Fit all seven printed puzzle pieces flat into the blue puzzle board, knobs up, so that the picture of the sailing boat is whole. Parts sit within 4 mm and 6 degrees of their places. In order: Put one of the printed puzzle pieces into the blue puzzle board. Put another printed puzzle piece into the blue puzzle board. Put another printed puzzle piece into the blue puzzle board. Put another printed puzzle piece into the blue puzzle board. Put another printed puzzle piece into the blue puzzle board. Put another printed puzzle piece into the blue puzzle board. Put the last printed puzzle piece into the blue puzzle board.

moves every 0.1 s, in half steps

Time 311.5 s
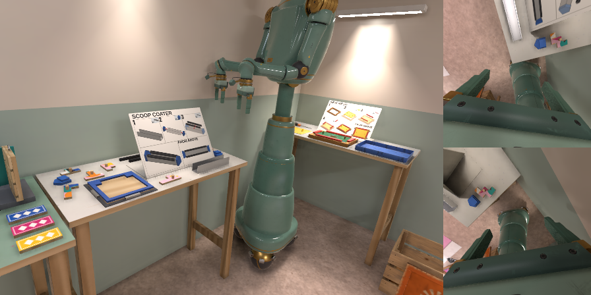C518 R501560659500600500468500595110e562499697 L533559582500600500469500595110e603502600

hold
Le502500490
Le505502473
Le507502463
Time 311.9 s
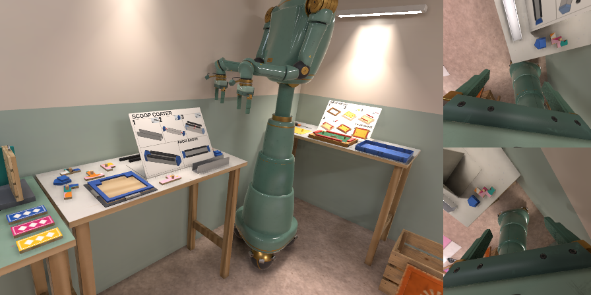C518 R501560659500600500468500595110e562499697 L533559582500600499469500595110e604502597

hold
hold
hold
hold
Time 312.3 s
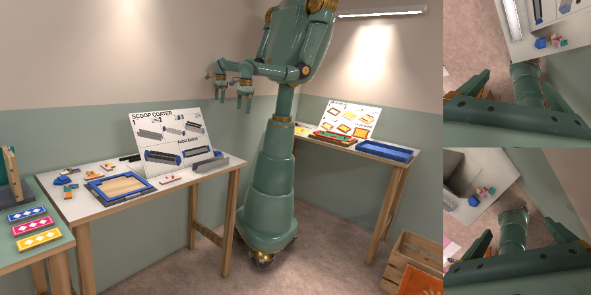C518 R501560659500600500468500595110e562499697 L533559582500600500469500595110e604502594

Re495500510
Re485500522
Re482498528
hold
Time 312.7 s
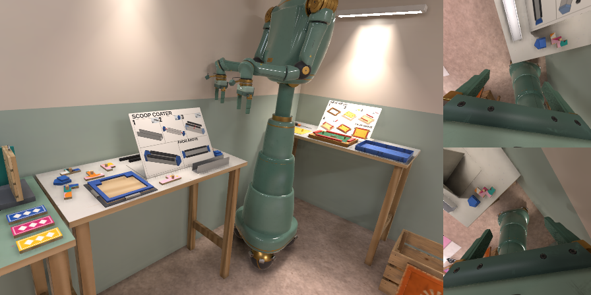C518 R501560659500600500468500595110e560499701 L533559582500600500469500595110e604502594

hold
hold
hold
B502499507
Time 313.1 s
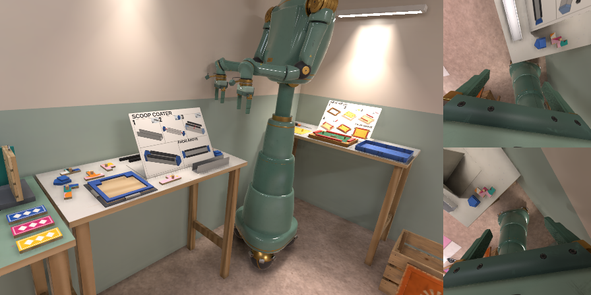C518 R501560659500600500468500595110e559499701 L533559582500600500469500595110e604502594

B507498522
B514497538
B519496552
B521495561
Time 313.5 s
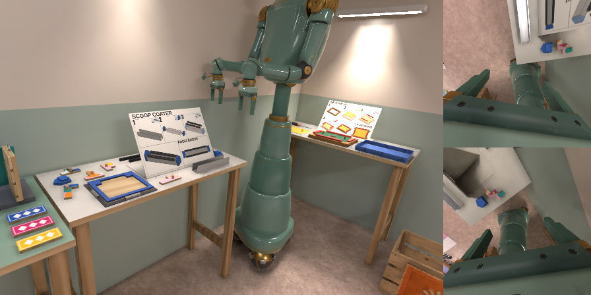C518 R495560645500600500457500590110e550499696 L536559573500600500457500590110e606502594

L499500499 B523494566
B523494565
B520495558
B516496546
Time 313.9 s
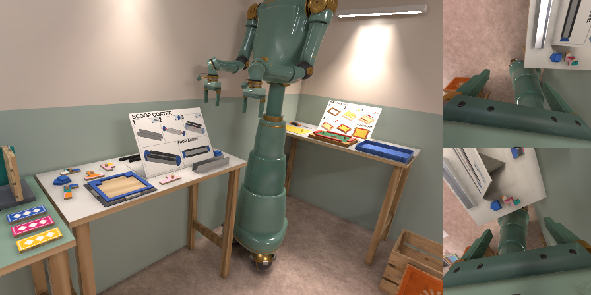C518 R490560624500600500441500581110e534499684 L543559561500600500441500581110e608502595

B511497531
hold
hold
hold
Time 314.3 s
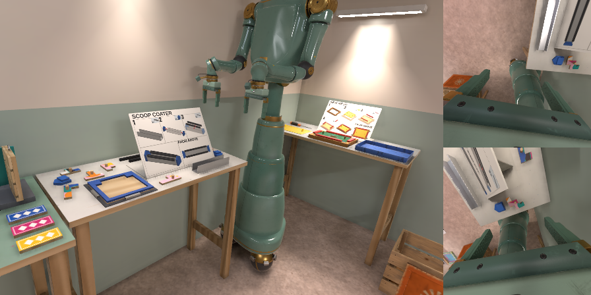C518 R489560620500600500438500578110e529499680 L545559559500600500438500579110e608502595

hold
hold
R499500499
hold
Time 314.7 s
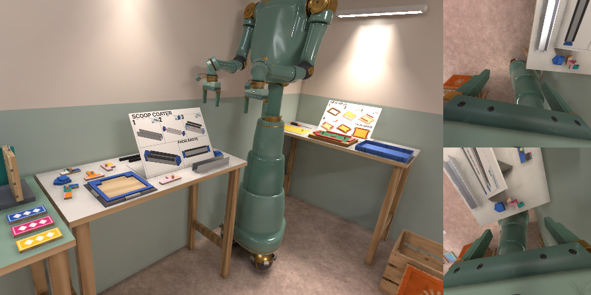C518 R489560620500600500438500578110e529499680 L545559559500600500438500579110e608502595

hold
hold
hold
R497500503499500501460 L499500499499498501460
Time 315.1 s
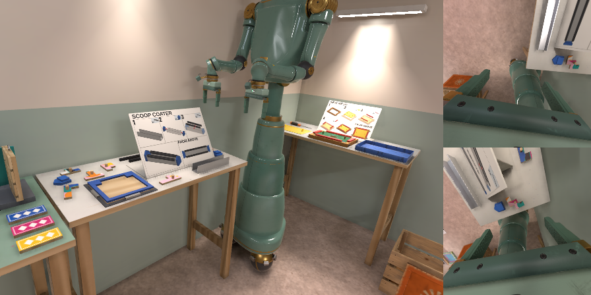C518 R489560620500600500438500578109e529499680 L545559559500600499438500579110e608502595

R493500510497498503460 L497500497496496504460
R487500518494496505460 L496502496491492508460
R481502526493494510470 L493502495488486511500
R476502533490492512500 L492504494485482514500
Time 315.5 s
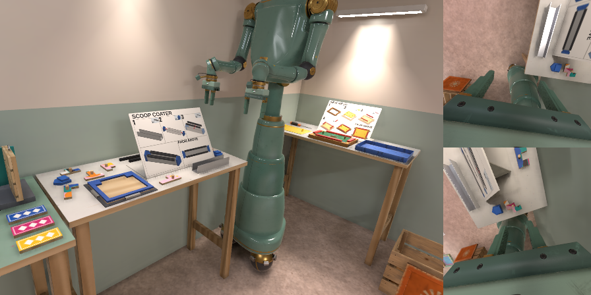C518 R486560624495600496435500576040e529500685 L544559558494600492432501573078e611502596

R472502537490492512500 L492504491484482515460
R469504537490492512500 L490504490482482516470
R470504536488492514500 L490504490484482518500
R475502534488492511500 L490502490485482516500
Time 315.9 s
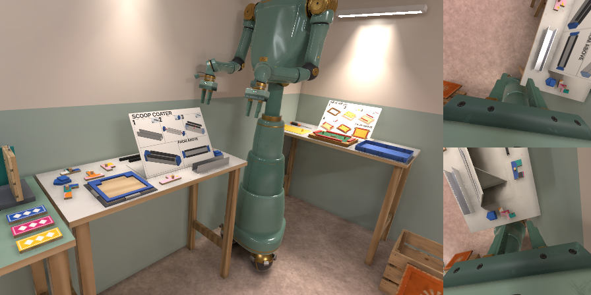C518 R480561632486598487431500572040e528501698 L542560555484596479422501563040e615503597

R479500530490494510500 L493502493487484512500
R484500521493496507500 L496500496491490508500
R499500501500500500500 L501498501501502499500
L500498506
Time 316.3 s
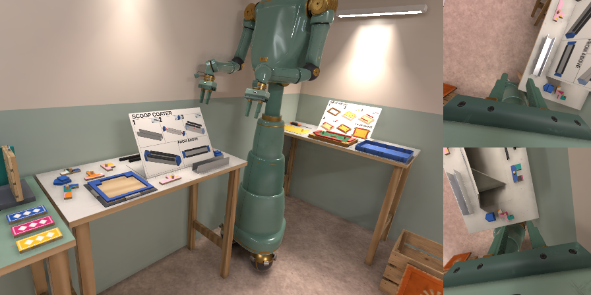C518 R478561634484597484430501571040e527501702 L541560555482595475420501560040e617503598

hold
hold
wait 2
Re518504487
R499498501e538508473
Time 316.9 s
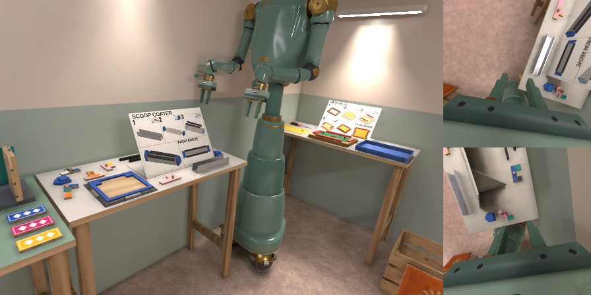C518 R478561634484597484430500571040e529501701 L541560555482595476420501560040e616503598

Re547510465
Re547508462
hold
hold
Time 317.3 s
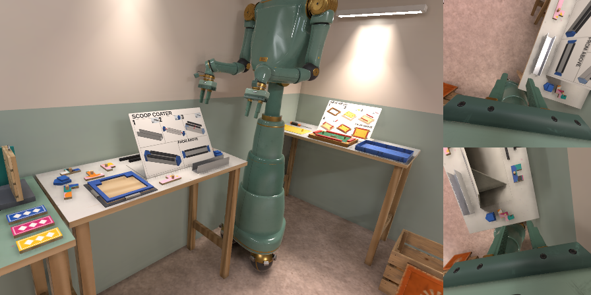C518 R478561634485597484429501571040e537503695 L541560555482595476420501560040e616503598

hold
hold
R500500503 B500501500
R498500507 B500504500
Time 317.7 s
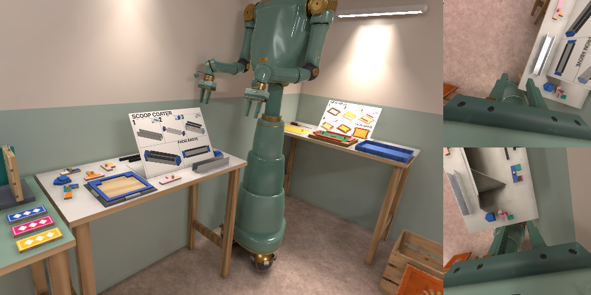C518 R478561634484597484430501571040e537503695 L541560555482595475420501560040e617503598

R492500512 B501507500
R491498517 B502510500
R489500518 B502512500
R486500521 B501513500
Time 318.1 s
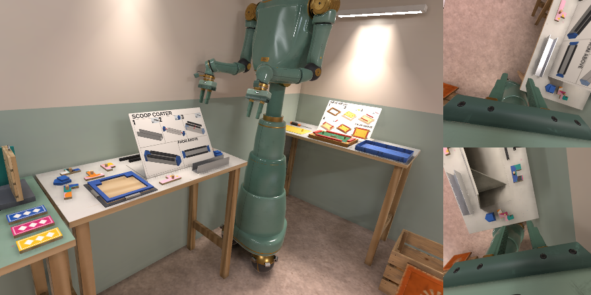C518 R478561634484597484430501571040e538503694 L543560551482595476420501560040e619503595

R485500525 B501514500
R488498525 B502514500
R489500524 B502513500
R489500518 B501511500
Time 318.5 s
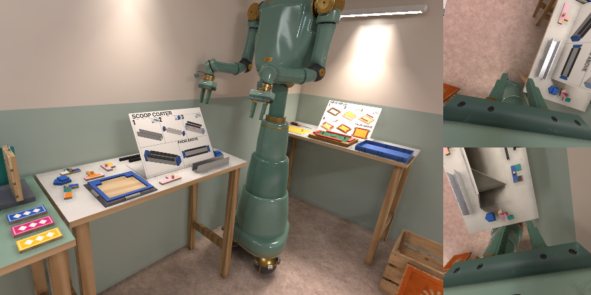C518 R478561634484597484430500571040e540502692 L546560546482595476420501560040e622503590

R491500514 B501508500
R494500511 B501505500
hold
hold
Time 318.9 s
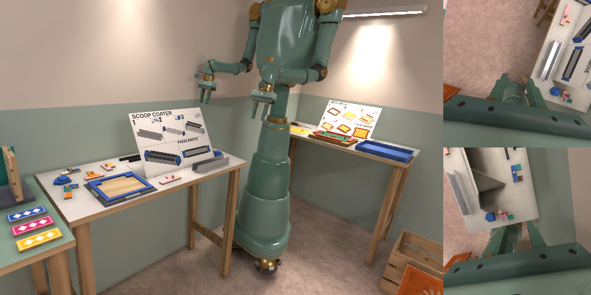C518 R478561634484597484430500571040e541502691 L547560544482595476420501560040e623503588

hold
hold
L501500499
hold
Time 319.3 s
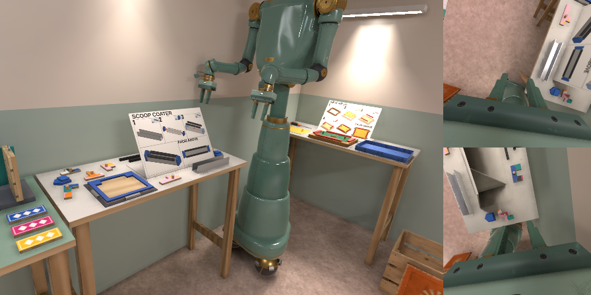C518 R478561634484597484430500571040e541502691 L547560544482595476420501560040e623503588

R500498500
hold
hold
hold
R500500503 B500501500
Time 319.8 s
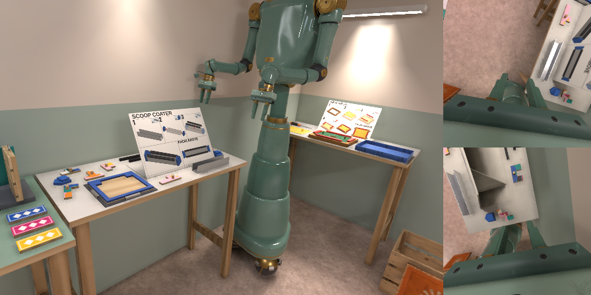C518 R478561634484597484430500571040e541502691 L547560544482595476420501560040e623503588

R497500506 B500503500
R494498511 B501506500
R492498515 B501509500
R489500518 B502511500
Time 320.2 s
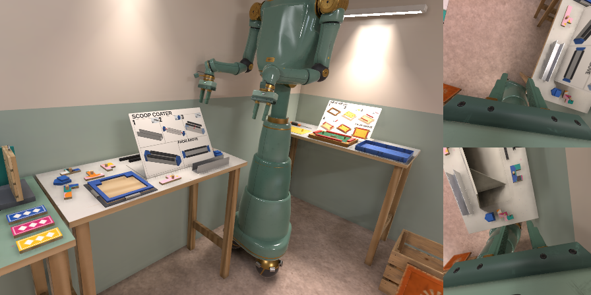C518 R478561634484597484430501571040e541502690 L549560542482595475420501560040e624503586

R489500521 B502513500
R486500524 B502514500
R486498524 B502514500
R488498522 B502513500
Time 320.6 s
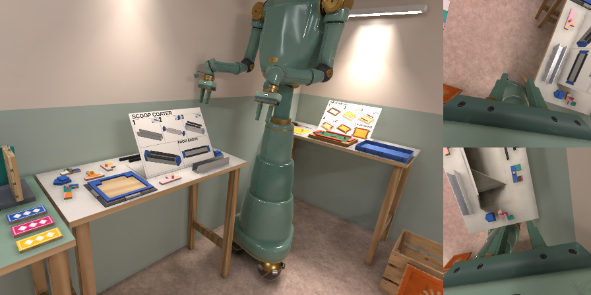C518 R478561634484597484430501571040e543502688 L552560537482595476420501560040e627503581

R489500521 B501511500
R491500517 B501509500
R494500514 B501507500
hold
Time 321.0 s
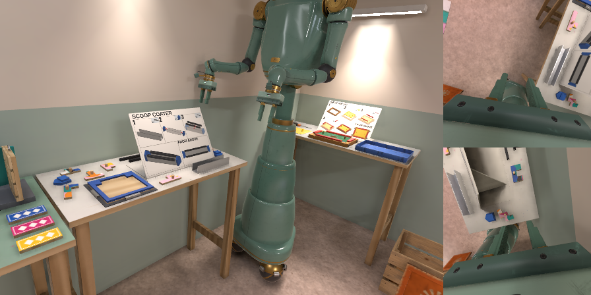C518 R478561634484597484430500571040e544501687 L554560533482595476420501560040e629503577

hold
hold
hold
R500508500e499508501 L500508500e500508500
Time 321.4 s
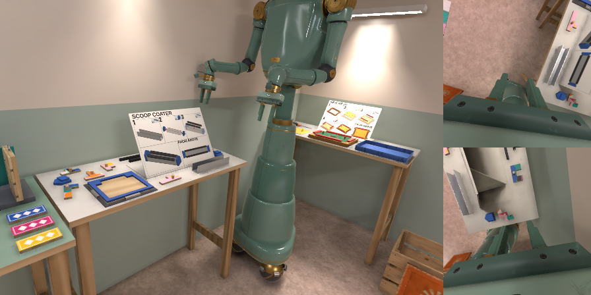C518 R478561634484597484430501571040e544501687 L554560534482595475420501560040e629503577

R501520499e497520503 L501520499e500522500
R500534500e497534506 L501534499e500536500
R500544500e497540506 L500544500e500542500
R500552503e496540504 L499554501e500542497
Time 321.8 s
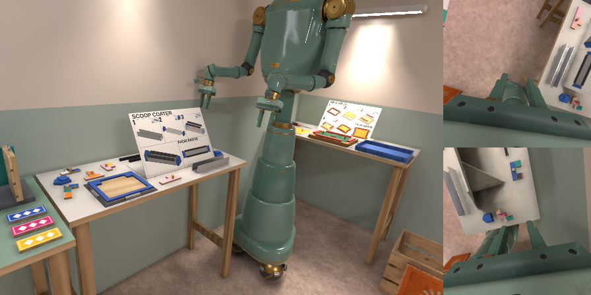C518 R478569634484597484430500571040e543507688 L554569533482595476420501560040e629509577

R499548501e496540504 L501548501e500540497
R500542500e497540503 L500540500e500542500
R501540499e497540503 L500540500e500542500
R503542500e498540504 L500542500e500542500
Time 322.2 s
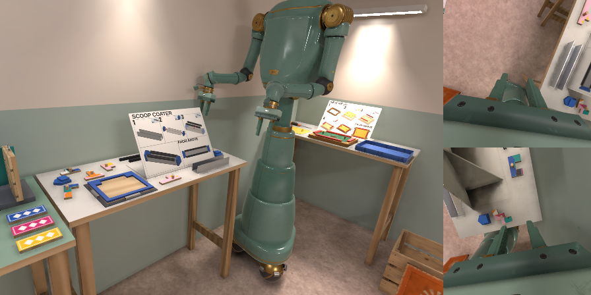C518 R478579634484597484430500571040e542516688 L554579534482595476420501560040e629518576

R500540500e497540503 L500542500e500542500
R500538500e499540501 L500538500e500542500
R500538500e497540503 L500538500e500542500
R501542501e498540504 L501542501e500542500
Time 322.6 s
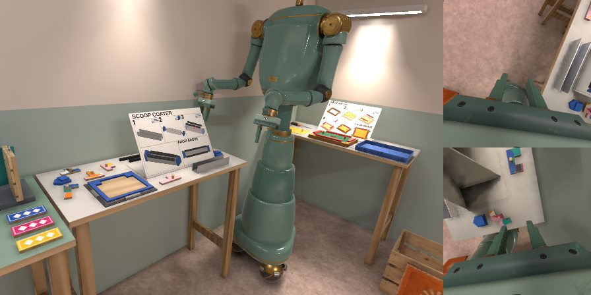C518 R478588634484597484430500571040e542525689 L554588534482595476420501560040e629527576

R500540500e497540503 L501540501e501542501
R500536500e496540504 L500536500e501542501
R500528500e497540506 L500530500e500542503
R500518500e497528506 L500518500e500530503
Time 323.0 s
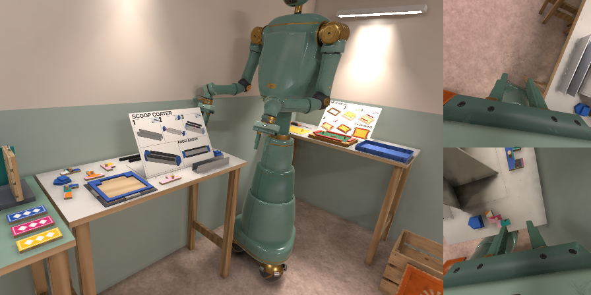C518 R478595634484597484430500571040e541534690 L554595534482595476420501560040e629537577

hold
hold
hold
hold
hold
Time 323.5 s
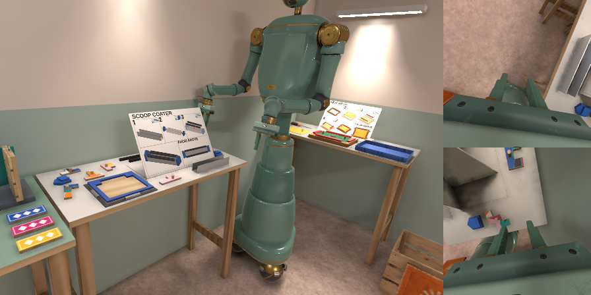C518 R478596634484597484430500571040e541535690 L554595534482595476420501560040e629538577

R494500497
R486500494499500501500
R472500488499498501500
R458500481498498504500
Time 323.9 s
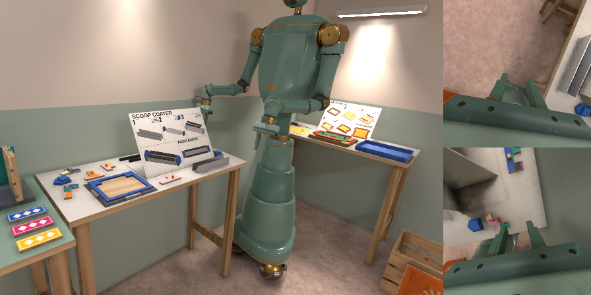C518 R475596633484597483429500571040e538535689 L554595534482595475420501560040e629538577

R449502471
R448502464
R453502461499500501500
R463502463
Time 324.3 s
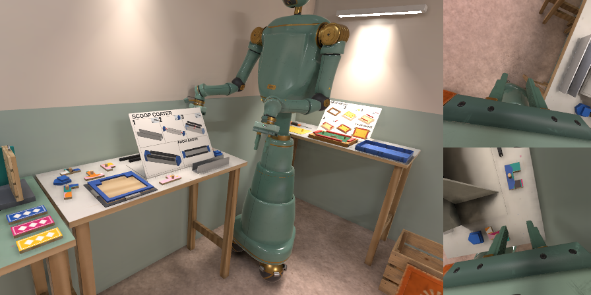C518 R464596626482597482429500570040e529533680 L554595534482595475420501560040e629538577

R476500474
R485500487
R493500495
hold
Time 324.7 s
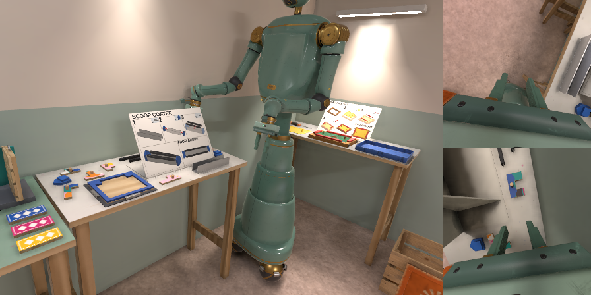C518 R460597622482597482429500570040e526531676 L554595534482595476420501560040e629538577

hold
R496500496
R490502490
R484502482
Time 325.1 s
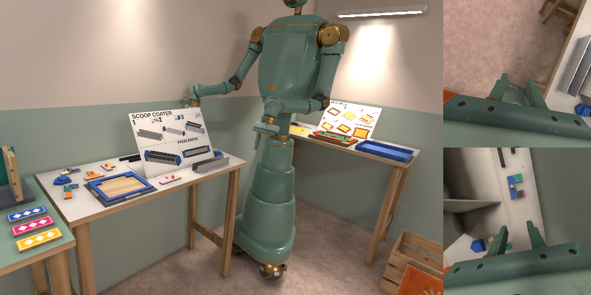C518 R458597620482597482429500570040e525531674 L554595534482595476420501560040e629538577

R476502474
R469504466500498500500
R463504463
R466502466
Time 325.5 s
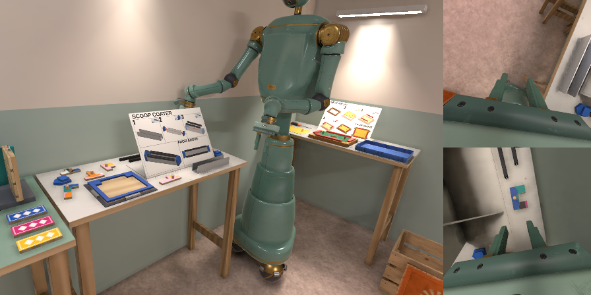C518 R451598613483597482428500570040e518526666 L554595534482595475420501560040e629538577

R471502472500500503500
R481500479
R489500488
R495500494
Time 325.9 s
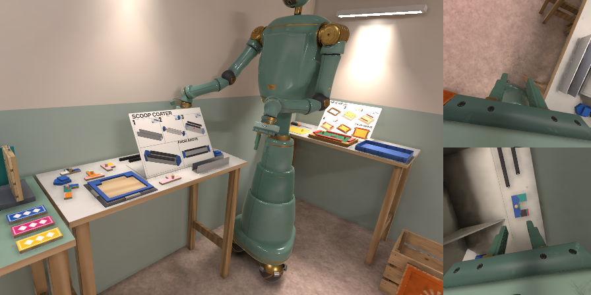C518 R447599609482597482428499570040e513522660 L554595534482595476420501560040e629538577

hold
R500498500
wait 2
R500498500 L500498500
Re503516506 L500496500e500512503
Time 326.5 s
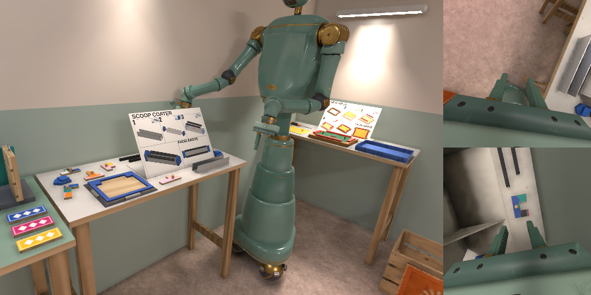C518 R447599609481597482428499570040e513522659 L554595534482595476420501560040e629538577

Re504530510 Le498524507
R501500501e505538512 Le498532510
Re504540510 Le495534510
Re504542510 Le494536511
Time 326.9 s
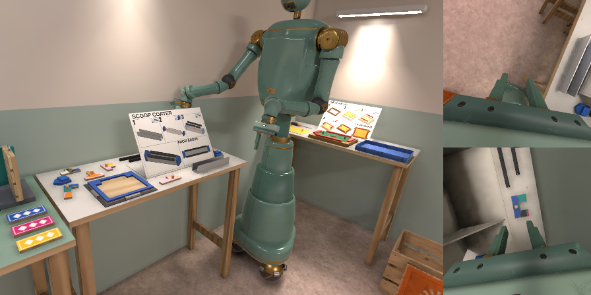C518 R447598609481597482428499570040e514529662 L554595534482595476420500560040e629544579

Re504544507 Le493538510
Re503542506 Le491538511
Re501538504 L500500500e490534510
Re500532503 Le491530508
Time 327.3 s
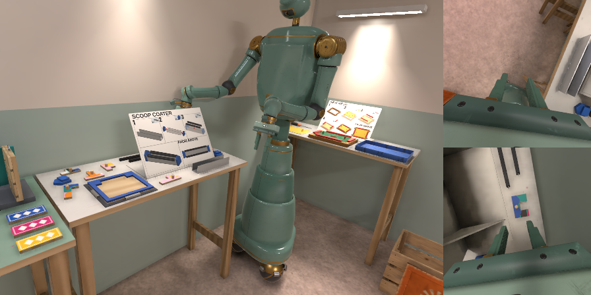C518 R447598609481597482428499570040e515538663 L554595534482595476420500560040e627552581

R500500500e500526500 L500500500e493524507
R501502501 L501502499
hold
hold
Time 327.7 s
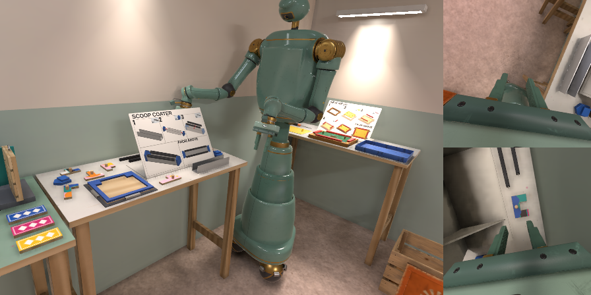C518 R447598609481597482428499570040e515542663 L554595533482595476420500560040e626555581

L501500501
R500500500
hold
R500500500500500500490
R499504499
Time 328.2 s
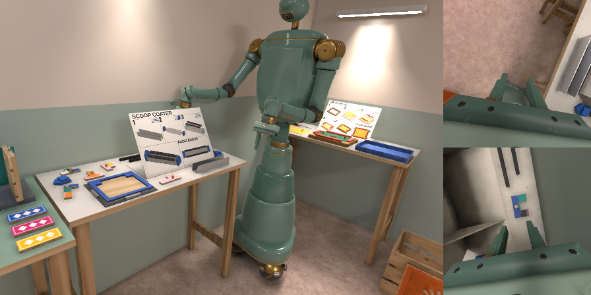C518 R447599609481597482428499570030e515542663 L554595534482595476420501560040e626555581

R496512496
R492524488
R487538482499500499500
R481548479
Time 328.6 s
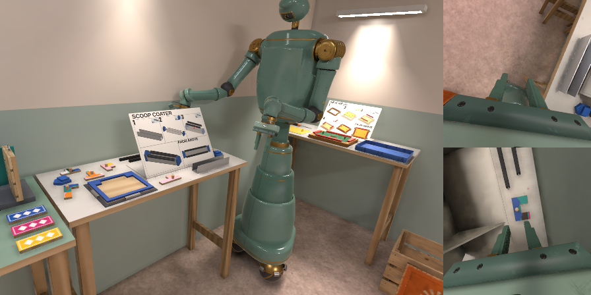C518 R445604607482597482428500570030e512539660 L554595534482595475420501560040e626555582

R478552479
R480550481e468460448
R482542481
R489528485
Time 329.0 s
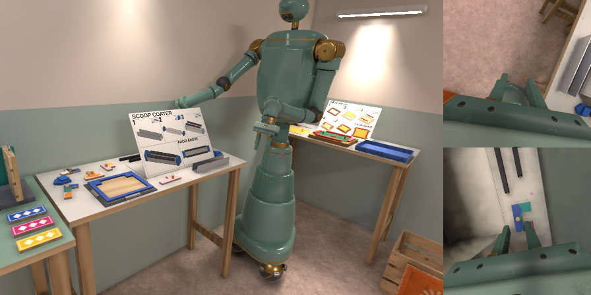C518 R441615602483597482428500570030e505530648 L554595534483595475420501560040e626556582

R495510494e470430444
R499502501e482454465
hold
R501500501
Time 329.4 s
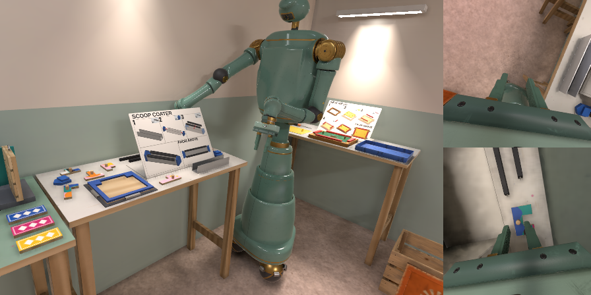C518 R440616602482597481428500570030e501520641 L554595534482595476420501560040e626556582

hold
hold
L500502500
Re493486490 L500504500
